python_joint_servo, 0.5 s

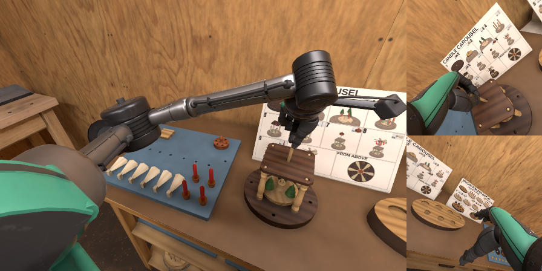R joints 110 113 -74 130 -92 67 -161, 382 -415 332, 25 0 -97, 97 0 25, 96, tips 15 -12 123, 21 106 124, 4 106 125, -13 107 122, -28 104 102. L joints 81 37 -67 112 44 -99 68, 521 96 221, 6 6 -100, -99 -13 -7, 0, tips 15 -41 124, 21 -54 125, 4 -57 125, -10 -40 66, -21 -39 60. Torso joints 287. Base. Head 36 32. Camera 108 53 508, 64 50 -58, 59 -80 -5
right.servo_j([1.914, 1.967, -1.298, 2.264, -1.597, 1.171, -2.810])
right.gripper.move(0.096)
right.move_thumb(0.015, -0.012, 0.123)
right.move_index(0.021, 0.106, 0.124)
right.move_middle(0.004, 0.106, 0.125)
right.move_ring(-0.013, 0.107, 0.122)
right.move_little(-0.028, 0.104, 0.102)
left.servo_j([1.416, 0.638, -1.161, 1.947, 0.768, -1.733, 1.193])
left.gripper.move(0.000)
left.move_thumb(0.015, -0.041, 0.124)
left.move_index(0.021, -0.054, 0.125)
left.move_middle(0.004, -0.057, 0.125)
left.move_ring(-0.010, -0.040, 0.066)
left.move_little(-0.021, -0.039, 0.060)
torso.move(0.287)
base.move(0.000, 0.000, 0.000)
head.move(0.636, 0.557)

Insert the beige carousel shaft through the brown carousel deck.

left.servo_j([1.394, 0.646, -1.173, 1.954, 0.748, -1.714, 1.202])
left.move_thumb(0.015, -0.043, 0.123)
left.move_middle(0.005, -0.055, 0.125)
left.move_ring(-0.010, -0.040, 0.067)
